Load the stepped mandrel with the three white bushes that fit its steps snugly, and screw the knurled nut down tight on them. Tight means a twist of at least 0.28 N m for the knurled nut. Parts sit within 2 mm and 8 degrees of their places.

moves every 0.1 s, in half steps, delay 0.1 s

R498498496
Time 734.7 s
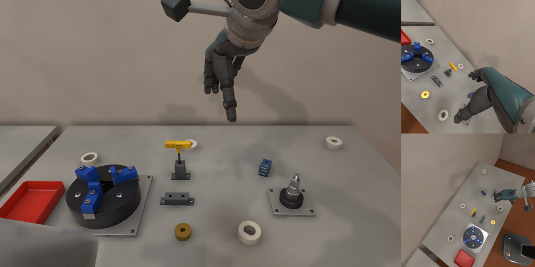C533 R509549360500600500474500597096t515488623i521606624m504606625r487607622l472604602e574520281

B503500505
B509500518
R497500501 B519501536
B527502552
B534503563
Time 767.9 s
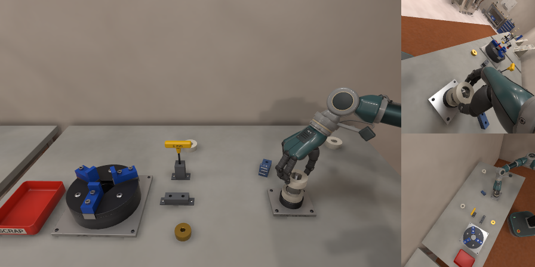C533 R565621383500600500405500468052t515512624i524580625m506578625r490542556l478541551e651572345

hold
hold
hold
R498500499
R498504499
R499508497
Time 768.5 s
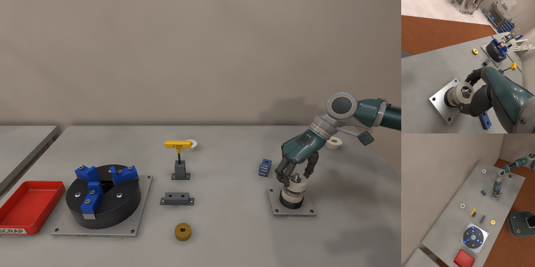C533 R565622383500600500405500468052t515512624i524580625m506578625r490542556l478541551e651573345

R499508497
R499508497
R499508497
R499508497
R499508497
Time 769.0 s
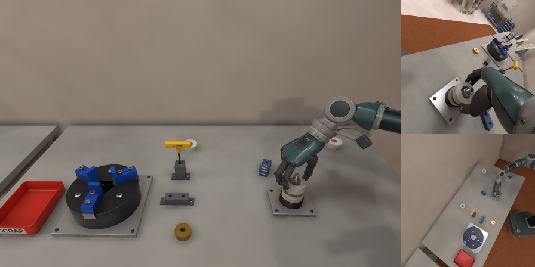C533 R565625383500600500405500468052t515512624i524580625m506578625r490542556l478541551e651573345

R499508497502502501500
R501508498
R501508498500500500500
R499510497
R499510497
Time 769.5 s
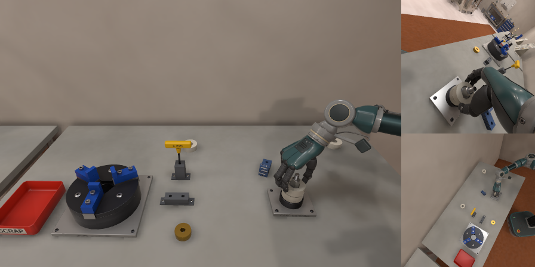C533 R565627383500600500405500469052t515512624i524580625m506578625r490542556l478541551e651574345

R499510497
R499512497
R499498497
hold
hold
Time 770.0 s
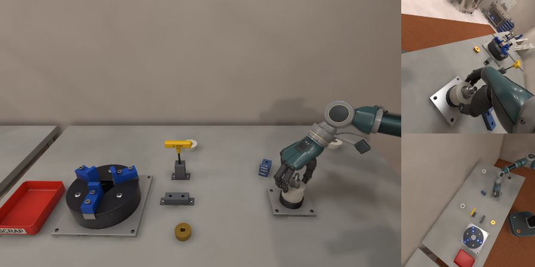C533 R565628383500600500405500469052t515512624i524579625m506578625r490542556l478541551e651574345

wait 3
R501500498t501509500i500497500m500495499
Rt500501500i500499500m500499500
R500500496t500499500i500501500m500501500
R500496496t500498500i500502500m500502500
R500490496t500498500i500502500m500502500
R499480497500502500500t500498500i500503500m500503500
R498468499500508500500t500493500i500507500m500509500r500498502l500499502
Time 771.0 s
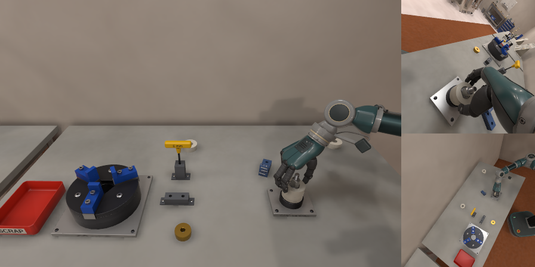C533 R565626383500600500405500469057t515509624i524582626m506581625r490542556l478541551e651574345

R501458503500516500500t500489500i499512500m500514500r500498506l501498505
R514450516500530500500t500485500i499516500m500517500r500499505l500499504
R531452534502540501500i499511500m500513500r500500504
R555474559502550501500i500507500r500500502l500500502
R575500579500558500500r500500502
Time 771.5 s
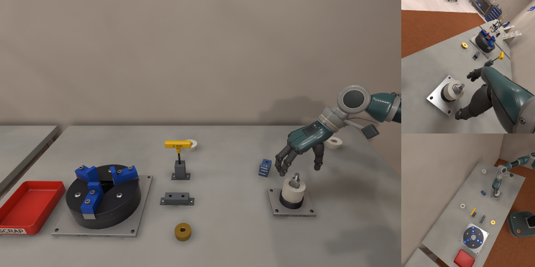C533 R569616389500600500400500493091t515493624i523599626m506600626r490541561l478540555e655571342

R587514591500562500500i500501500r500500502
R585518593501562498500r500500502l500500502
R587516591501560498500r500500502
R587516591501560498500r500500502
R588516592503560499500r500500502l501500501
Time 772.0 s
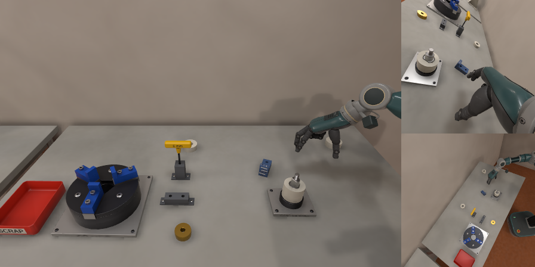C533 R594620415500600499414500551094t515493624i524601626m506601626r490541565l478540558e660571336

R585518593503560499500
R585518590503562499500
R583518589501562498500l500499501e479502522
R583516589501562498500e468504527
R580514587503560499500e460504536
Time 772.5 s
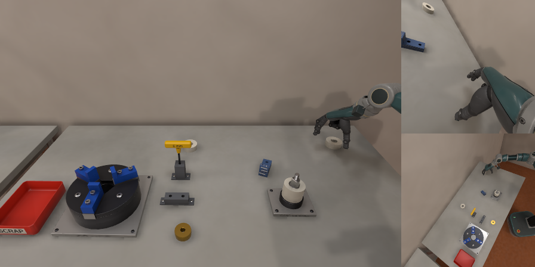C533 R615625437500600499449500586094t515493624i524601626m506601626r490541566l479539559e658572339

R567518574501554498500
R553518558501546498500
R533524538501534498500
R519526522502524497500
R506520509502514497500
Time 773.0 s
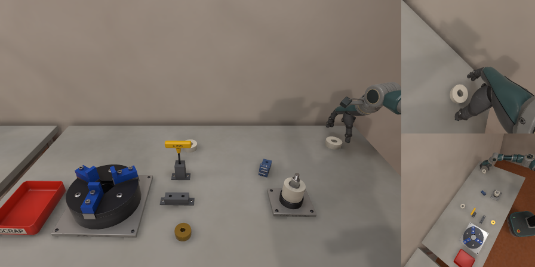C533 R630631453500600500489500599094t515493624i524601626m506601626r490540566l478539560e647574348

R500512500
hold
hold
hold
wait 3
R497496493
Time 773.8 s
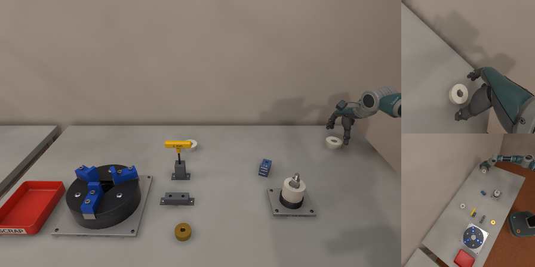C533 R630633454501600500492500600094t515493624i524601626m506601626r490540566l478539560e646574348

hold
hold
hold
R499516502501500503500t500506501i500496500m500495500
R497536505t500512501i500490500m500490500
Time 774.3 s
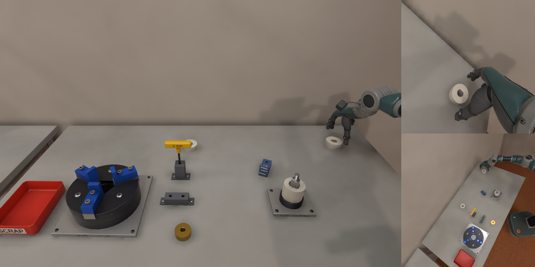C533 R630633454501600500492500600093t515493624i524601626m506601626r490540566l478539560e647574348

R498542503t500512500i500490500m500489500
R498534499t500509499i500491499m500489499
R500520496t500508499i500491499m500488499
R498510496t500511500i500490500m500488500
R498502496t500512500i500488500m500488500
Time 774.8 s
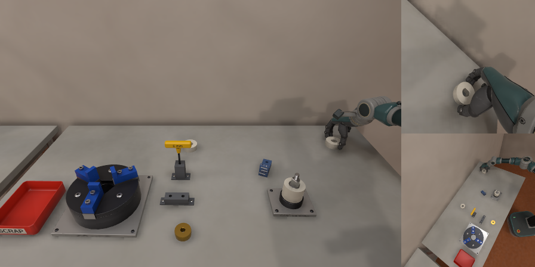C533 R630642455499600500492500600058t515510624i523584625m506582625r490540566l478539560e643578350

Rt500511500i500489500m500494500
Rt501503500i500500499m500499500r500500499
R499500494t501510499i500499500m500498499r500500497l501501498
Rt502514498i499497499m500495498
Ri499495500r500500497l501501497
Rt501514498i499491499m500491498r500500497l501500497
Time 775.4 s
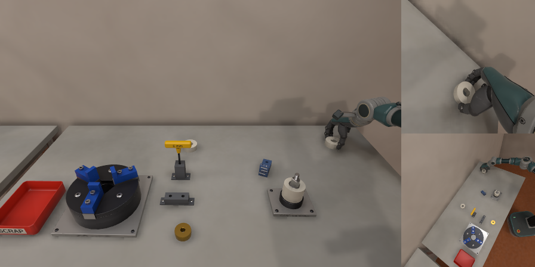C533 R630642455500600500492500600052t515513624i524581625m506580625r490541564l479539558e643578350

Rm500491499
R498496496500498500500r500500497l500500498
R495482492500490500500r500500497l500500498
R489468484500482500500
R477456466500468500500t500515498r500501497l500501498
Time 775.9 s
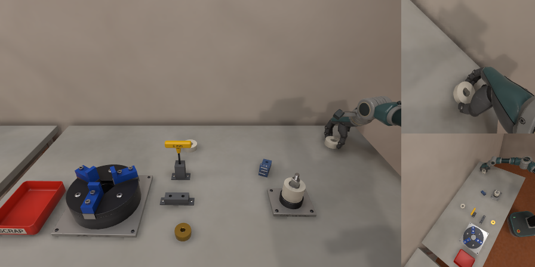C533 R629639454500600500485500599052t515513624i524580625m506579625r491540559l479540554e645577349

R459452450500456500500
R442454432500444500500
R428456420500436500500r499501499l500501498
R424456415500434500500
R425456414499432502500
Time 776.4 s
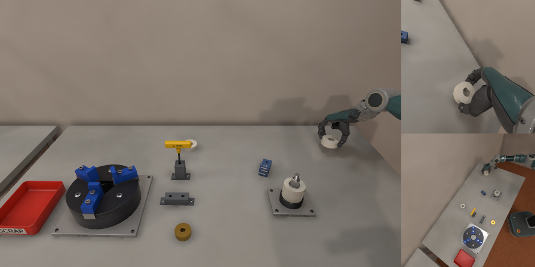C533 R616629440501600500445500583052t515513624i524580625m506579625r490542557l479541552e654574343

R426458415499432502500r500501499
R428460416499432502500
R428462416499432502500
R428462416499432502500
R426460415499432502500
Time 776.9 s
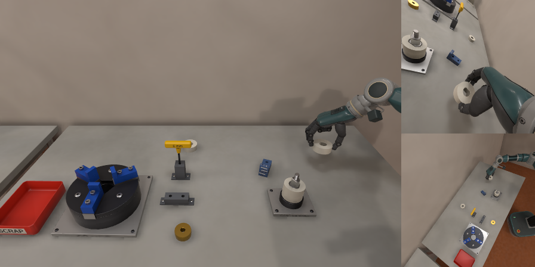C533 R595618417500600501405500531052t515513624i524580625m506579625r490543556l478541551e657572339

R427458413497432501500
R427458413498432499500
R427458413500432500500
R426462415500432500500
R430466417497432501500e458486535
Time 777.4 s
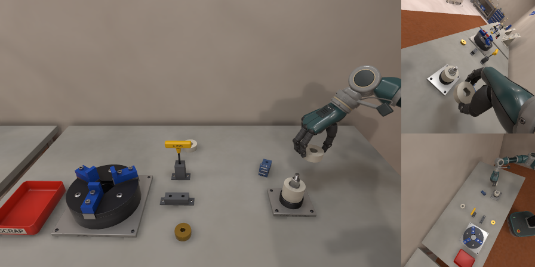C533 R577608395500600501404500471052t515513624i524580625m506579625r490543556l478541551e651573345

R437478428497438501500
R448490443498448499500
R465510461498462499500
R481520478500474500500
R495520490500486500500
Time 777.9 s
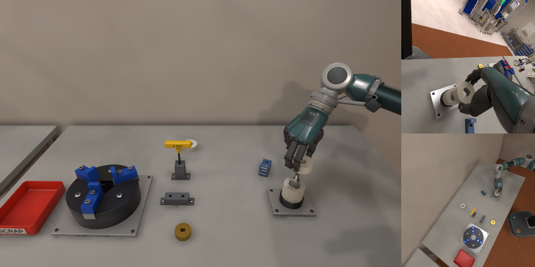C533 R565608383500600500424500435052t515513624i524580625m506579625r490543556l478541551e643572351

R498512496
hold
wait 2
R499500497
R498506499499500502500
R498510499
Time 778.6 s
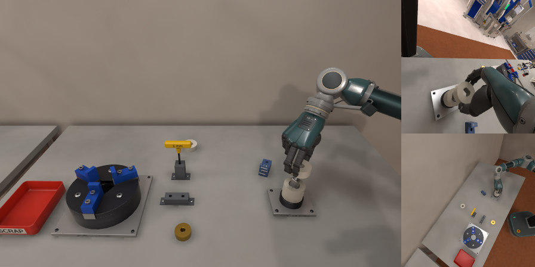C533 R565610383500600500426500433052t515513624i524580625m506579625r490543556l478541551e642573351

R499510497
R499510497
R499510497
R499508497
R502508497
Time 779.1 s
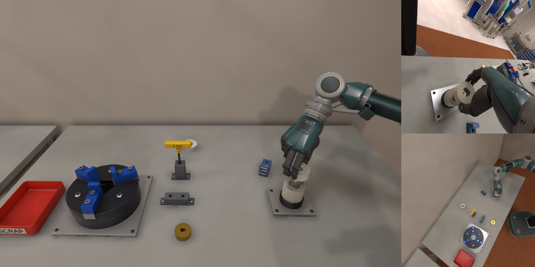C533 R565613383499600500426499433052t515513624i524580625m506579625r490543556l478541551e642574351

R502508497
R499510497
R498510496
R499510497
R499510497
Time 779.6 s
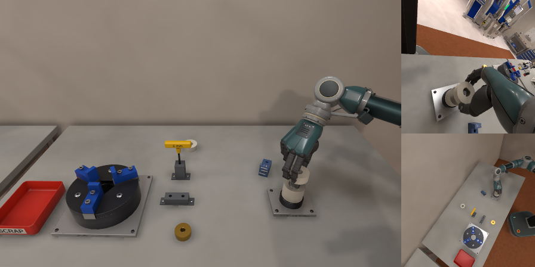C533 R565616383499600500426499433052t515513624i524580625m506579625r490543556l478541551e642575351

R499510497
R499510497
R499508497
R499510497
R499510497
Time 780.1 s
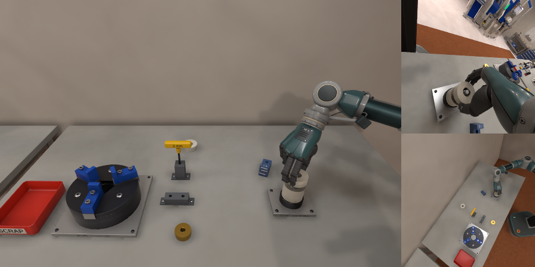C533 R565619383499600500426499433052t515513624i524580625m506579625r490543556l478541551e642575351

R499510497
R499510497
R499510497
R499510497
R499510497
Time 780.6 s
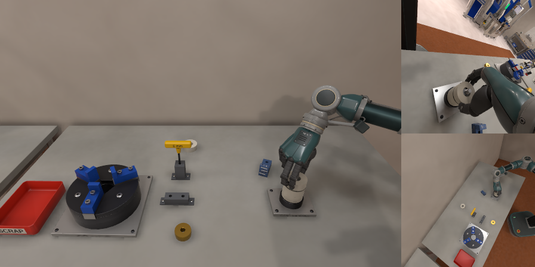C533 R565622383499600500426499433052t515513624i524580625m506579625r490543556l478541551e642576351

R499510497
hold
R499498497
hold
hold
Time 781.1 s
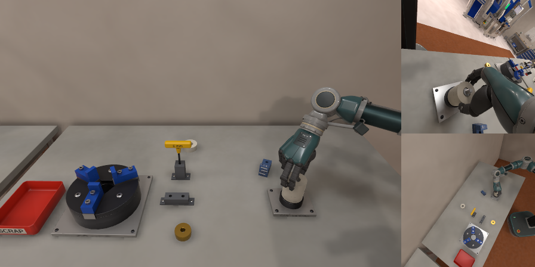C533 R565622383499600500426499433052t515513624i524580625m506579625r490543556l478541551e642576351

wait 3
R501502498501500498500t500512499i499495500m500494498
Rt500504500i500498500m500498500
Rt500499500i500501500m500501500
R499498497t500498500i500501500
R499492497t500498500i500502500m500502500
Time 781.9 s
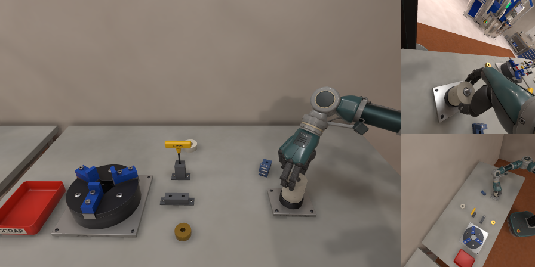C533 R565623383500600500426500433055t515511624i524582625m506581625r490543556l478541551e642576351

R498482496t500498500i500502500m500502500
R498466496501498498500t500495500i500505500m500506500r500499501l500499501
R494456494t500490500i500510500m500511500r500497503l501498503
R474446488500496500500i500509500m500510500r500498506l500498505
R448448481500494500500i500506500r500499504
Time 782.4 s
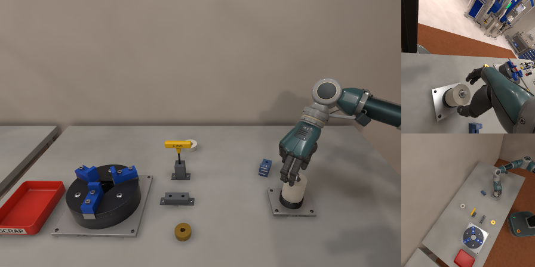C533 R563614382500600500427500432074t515502624i524591625m506591625r490540559l479539553e641575352

R416470472500492500500r500500503
R392498464500492500500r500500502l500501503e430502531
R381520459500492500500r500500502
R381532459500492500500r500500502
R381536459502490501500r500500502l501500501
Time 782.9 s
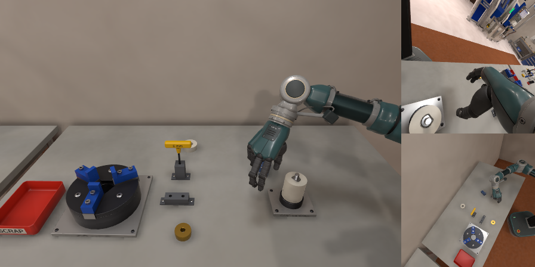C533 R536614374501600500432501427078t515500624i524593625m506593625r490540563l478540558e621576360

R381532459502490501500r500500502e401516517
R379534458502492501500r500500502l500500501e398516511
R379538458499492502500l500499501e392514505
R380540457499492502500
R384534459502492501500
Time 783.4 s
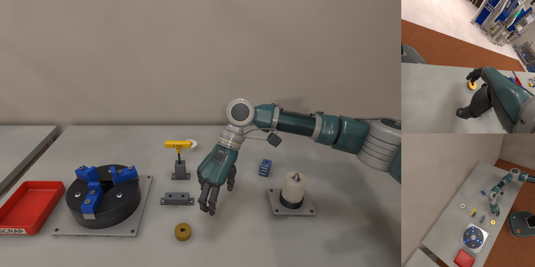C533 R504624365501600500438500421078t515500624i524593625m506593625r490540566l478539559e593580362

R402532463502492501500
R423530472502494501500
R451530483501496503500
R473530490
R490522494502498501500
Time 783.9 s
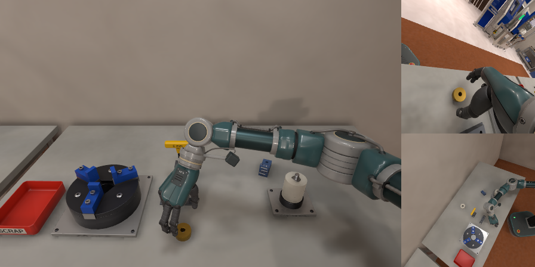C533 R487631359500600500442500418078t515500624i524593625m506593625r490540566l478539559e576584359

R498512496
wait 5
R501500498
hold
R502500497
hold
